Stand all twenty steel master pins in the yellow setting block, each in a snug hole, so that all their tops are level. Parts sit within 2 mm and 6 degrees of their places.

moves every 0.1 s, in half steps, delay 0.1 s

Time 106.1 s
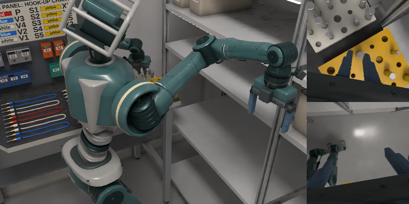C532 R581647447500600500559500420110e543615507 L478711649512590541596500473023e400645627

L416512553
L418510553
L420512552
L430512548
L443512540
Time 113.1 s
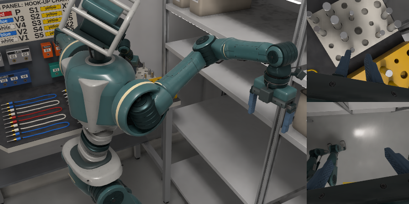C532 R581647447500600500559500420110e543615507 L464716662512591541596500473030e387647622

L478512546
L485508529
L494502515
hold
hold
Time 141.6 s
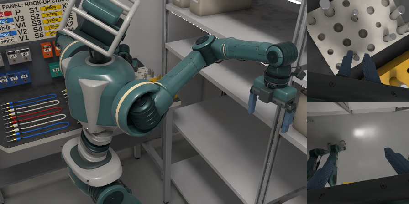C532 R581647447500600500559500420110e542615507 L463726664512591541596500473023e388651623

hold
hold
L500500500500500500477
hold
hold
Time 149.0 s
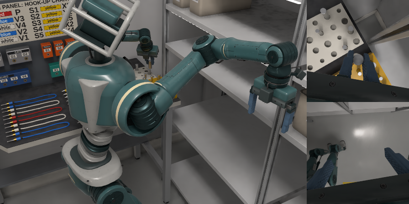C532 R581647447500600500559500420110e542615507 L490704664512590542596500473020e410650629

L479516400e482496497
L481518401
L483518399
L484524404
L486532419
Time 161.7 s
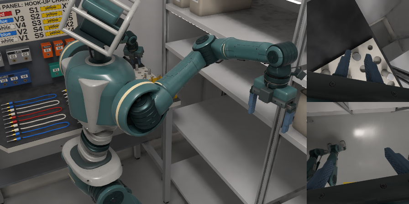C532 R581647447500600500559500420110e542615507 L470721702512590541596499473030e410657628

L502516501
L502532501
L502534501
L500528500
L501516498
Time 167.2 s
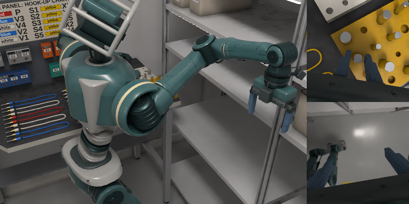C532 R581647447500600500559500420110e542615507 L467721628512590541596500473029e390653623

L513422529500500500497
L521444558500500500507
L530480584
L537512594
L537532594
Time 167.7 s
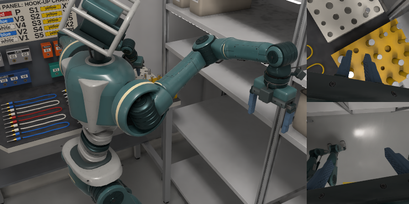C532 R581647447500600500559500420110e542615507 L473708643512591541596500473026e391650624

L537542594
L533542595
L529538586
L526532574
L518522553
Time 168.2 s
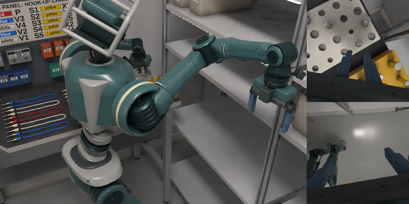C532 R581647447500600500559500420110e542615507 L482718668512591540596500473026e402655627

L509514532
L504508516
hold
hold
hold
L500520500e504498501
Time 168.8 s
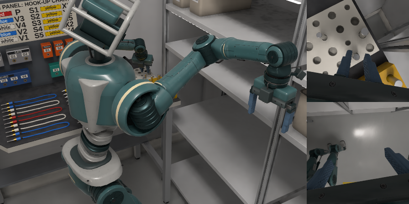C532 R581647447500600500559500420110e542615507 L483721674512590541596500473026e407657628

L499536502
L501538502
L500532500
L500518500
hold
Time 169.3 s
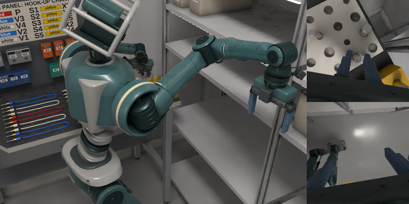C532 R581647447500600500559500420110e542615507 L484729674512590541596500473026e409659628

hold
L501500498500500500474
L500500500
hold
hold
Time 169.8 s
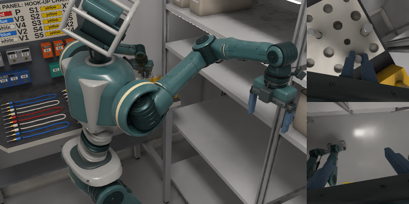C532 R581647447500600500559500420110e542615507 L483729674512590541596500473014e409659628

hold
hold
L500484500
L500462500
L499434498
L496416493
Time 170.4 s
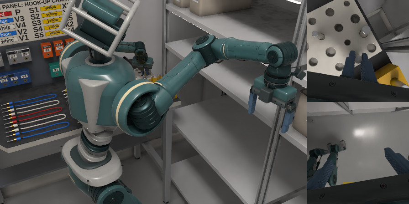C532 R581647447500600500559500420110e542615507 L483724674512590541596500473014e408658628

L487426467
L476452439
L468488416
L465516406
L467530413
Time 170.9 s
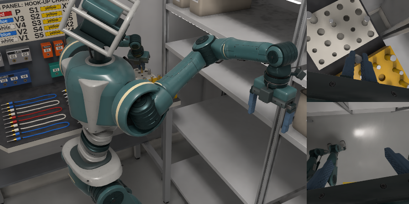C532 R581647447500600500559500420110e542615507 L478711659512590542596500473014e399652626

L472532425
L482530449
L491524472
L497514489
L499504496
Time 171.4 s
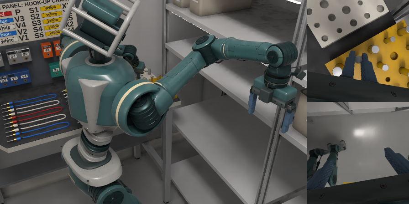C532 R581647447500600500559500420110e542615507 L473718645512590541596500473014e393653624

hold
hold
L499504498
L497508497
L497510497
L501508498
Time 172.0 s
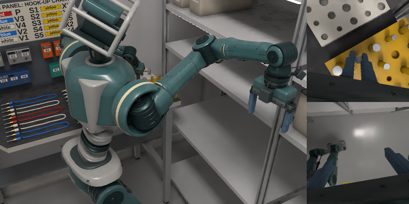C532 R581647447500600500559500420110e542615507 L472719644512590541596500473014e393653624

L502510501
L499512502
L500514500
L502512501500500500514
L500508500500500500513
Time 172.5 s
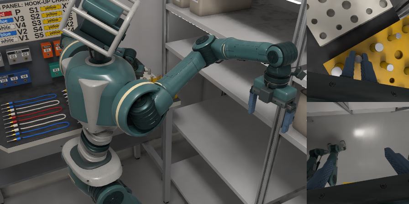C532 R581647447500600500559500420110e542615507 L472722644512590541596500473014e393654624

hold
hold
L500498500
hold
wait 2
L500486500
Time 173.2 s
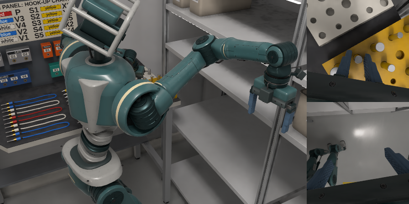C532 R581647447500600500559500420110e542615507 L472723644512590541596500473027e393654624

L500470500
L498444506
L497430518500500500496
L493458552
L488498584
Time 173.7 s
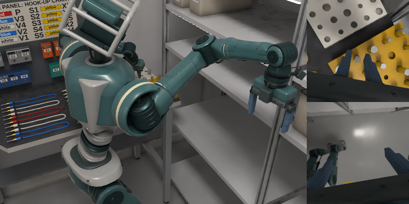C532 R581647447500600500559500420110e542615507 L472712646512590541596500473027e391651624

L482522597
L480530596
L480530596e511500505
L483528595
L484524585
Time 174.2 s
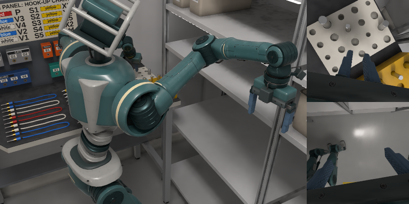C532 R581647447500600500559500420110e542615507 L467716671512591541596500473023e391651624

L486522571
L490516549
L494510529
L498504514
hold
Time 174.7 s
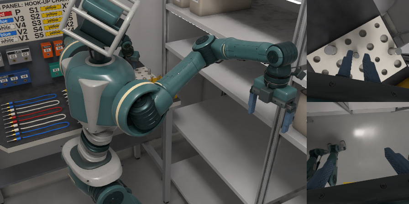C532 R581647447500600500559500420110e542615507 L464721687512591541596500473023e396653625

hold
hold
L500518500
L502534501
L500536500
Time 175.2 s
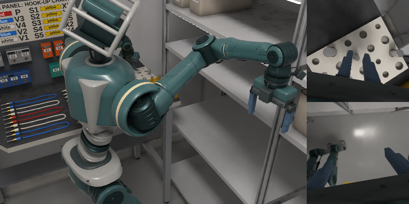C532 R581647447500600500559500420110e542615507 L464724688512590541596500473023e396654626

L500528500
L499516498
L501506498
hold
L500500500500502500477
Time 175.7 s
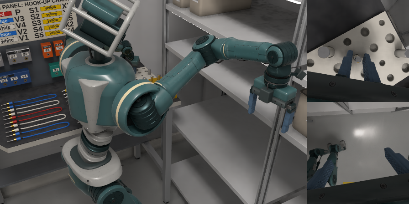C532 R581647447500600500559500420110e542615507 L464729688512590541596500473023e398656626

hold
hold
L500502500
hold
hold
L500484500
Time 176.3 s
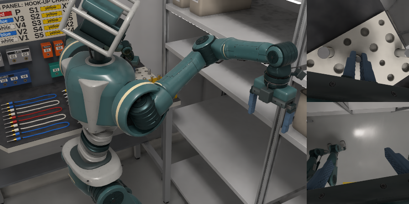C532 R581647447500600500559500420110e542615507 L464729688512590541596500472011e398656626

L502462501
L505430497
L508408488
L517414463
L532438434
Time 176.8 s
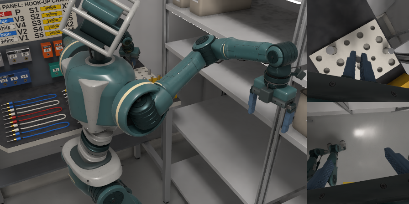C532 R581647447500600500559500420110e542615507 L465713686512590541596499472011e395652625

L542468414
L547492403
L550504400e522498509
L550506400e533502509
L548506399
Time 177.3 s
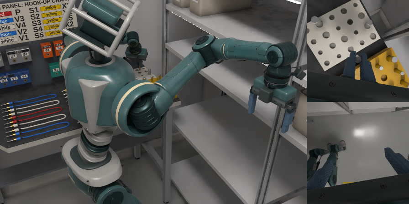C532 R581647447500600500559500420110e542615507 L477707661512590542596500473011e396651626

L546508399
L545508401
L542514404
L536530419
L528544439
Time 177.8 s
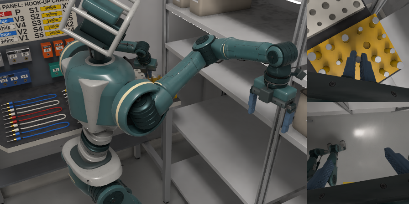C532 R581647447500600500559500420110e542615507 L490710634512590541596500472011e409655629

L516544467
L505534489
L501518498
hold
hold
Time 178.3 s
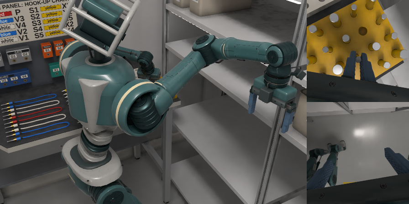C532 R581647447500600500559500420110e542615507 L493719628512590541596500472011e415660629

L499500502
L501504504
L499506502
L500508500
L500508500
L498510499
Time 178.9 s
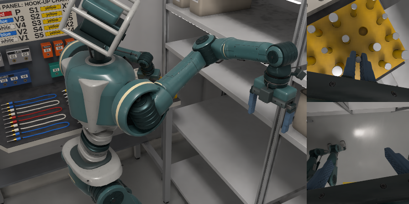C532 R581647447500600500559500420110e542615507 L493720628512590541596500472011e415660628

L498514499
L499516502499500502514
L500510500499500502512
hold
hold
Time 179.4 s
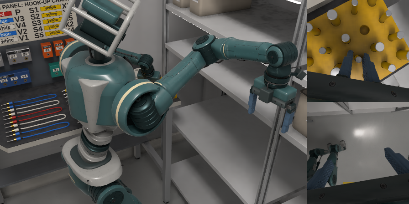C532 R581647447500600500559500420110e542615507 L493723628512590541596500472023e415661628

L500498500
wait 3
L500484500
L502464501
L501442511e494474505
L500430529500498500507e490464505
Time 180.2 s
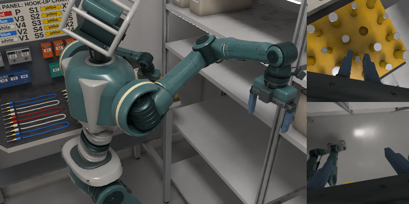C532 R581647447500600500559500420110e542615507 L493719628512590541596500472023e415660628

L497454562
L495488588
L493514602
L493524602
L493526604
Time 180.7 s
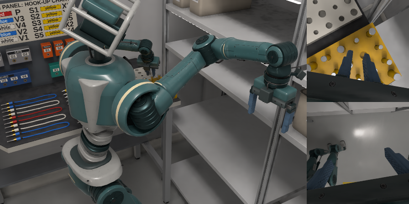C532 R581647447500600500559500420110e542615507 L492711647511591541596500473023e411655629

L495526605
L495528603
L496526599
L495524590
L494520577
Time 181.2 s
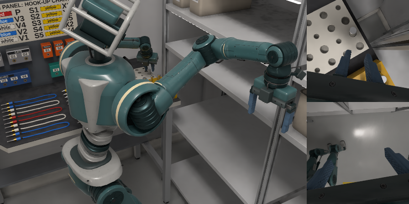C532 R581647447500600500559500420110e542615507 L490718675511591541596500473030e413657629

L496516555
L498510535
L499504516
hold
hold
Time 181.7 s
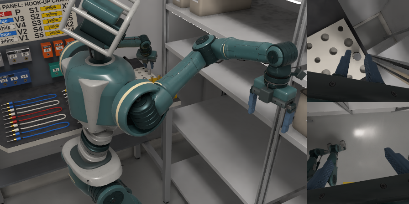C532 R581647447500600500559500420110e542615507 L489722688511591541596500473030e418659629

L502518501
L502534501
L502536501
L502528501
L500516500
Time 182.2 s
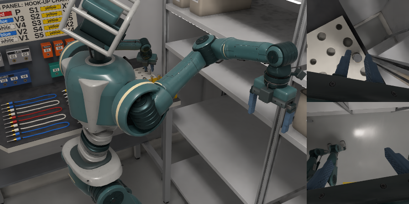C532 R581647447500600500559500420110e542615507 L489727688511591541596500473030e420661629

hold
hold
L501500498500500500470
L502500501
hold
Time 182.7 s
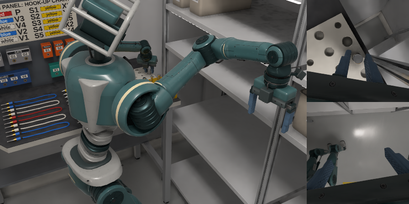C532 R581647447500600500559500420110e542615507 L489729688511590541596500473027e420662628

hold
hold
hold
L502484501
L502462499e494476505
L503430497e484468504
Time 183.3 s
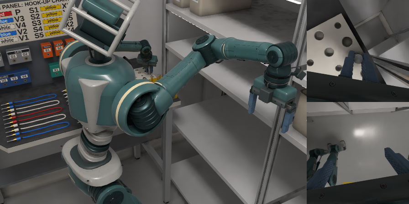C532 R581647447500600500559500420110e542615507 L489728688511591541596500473017e420661628

L499408489e478466504
L499404466
L500416442
L497450418
L495482403
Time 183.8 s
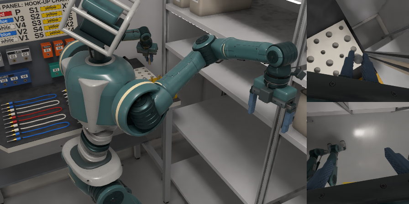C532 R581647447500600500559500420110e542615507 L490706681512590541596500473017e414653629

L498502393
L497510389
L496512386
L496512386
L496512386
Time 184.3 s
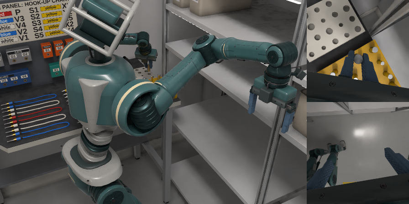C532 R581647447500600500559500420110e542615507 L489705652512590542596500473017e407653629

L495514388
L497518389e526508503
L496524393
L497536410
L497546432
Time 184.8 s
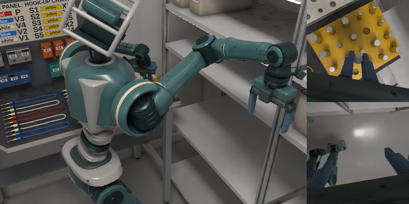C532 R581647447500600500559500420110e542615507 L488709622512590542596500473017e412655629

L499544460
L501532484
L499518496
hold
hold
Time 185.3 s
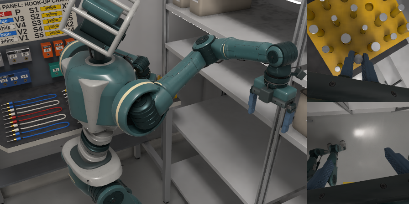C532 R581647447500600500559500420110e542615507 L488718613511590541596500473017e417661628

hold
L499502502
L499506504
L499510502
L500510500
L502510501
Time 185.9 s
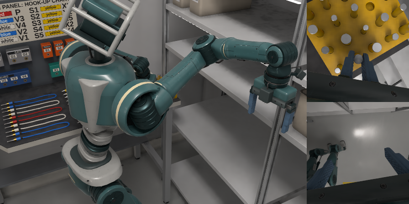C532 R581647447500600500559500420110e542615507 L488720613511590541596500473017e417661628

L500510500
L500510500
L500512500500500500514
L500508500500500500512
hold
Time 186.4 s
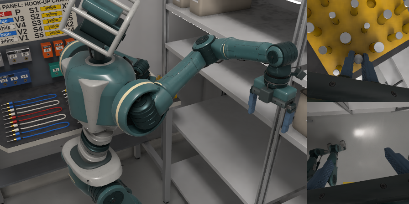C532 R581647447500600500559500420110e542615507 L488723613511590541596500473017e417662628

hold
hold
hold
L500484500
L500464500
L498438506
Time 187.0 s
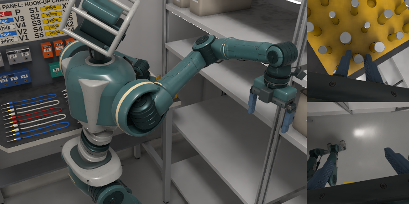C532 R581647447500600500559500420110e542615507 L488722613511590541596500473029e417662628

L493422517500500500504
L481428543
L470448566
L464480581
L460506588
